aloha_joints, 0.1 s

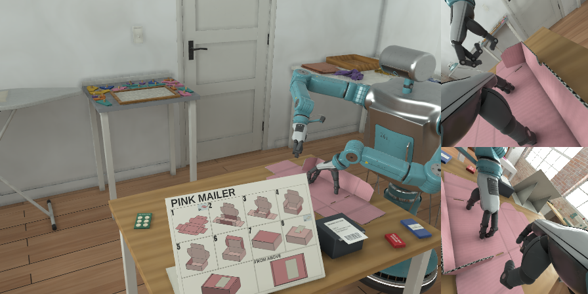R joints 122 45 -107 105 80 -43 31, 601 -127 92, 5 6 -100, 79 61 7, 27, tips 16 18 106, 16 76 107, 6 43 74. L joints 81 22 -62 85 79 -69 -24, 581 14 15, 1 -2 -100, -22 97 -2, 96, tips 15 10 123, 21 -105 125, 4 -106 125. Torso joints 149. Base. Camera 1658 997 801, -47 -78 -41, -86 51 1
[1.414, 0.377, -1.084, 1.475, 1.379, -1.198, -0.427, 1.00, 0.015, 0.010, 0.123, 0.021, -0.105, 0.125, 0.004, -0.106, 0.125, 2.125, 0.778, -1.875, 1.836, 1.390, -0.751, 0.535, 0.28, 0.016, 0.018, 0.106, 0.016, 0.076, 0.107, 0.006, 0.043, 0.074, 0.149, 0.000, 0.000, 0.000]

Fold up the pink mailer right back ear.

[1.410, 0.366, -1.097, 1.451, 1.373, -1.202, -0.434, 1.00, 0.016, 0.008, 0.123, 0.021, -0.106, 0.124, 0.004, -0.107, 0.126, 2.052, 0.767, -1.826, 1.655, 1.659, -0.703, 0.074, 0.29, 0.016, 0.018, 0.106, 0.016, 0.076, 0.107, 0.006, 0.043, 0.074, 0.150, 0.000, 0.000, 0.000]
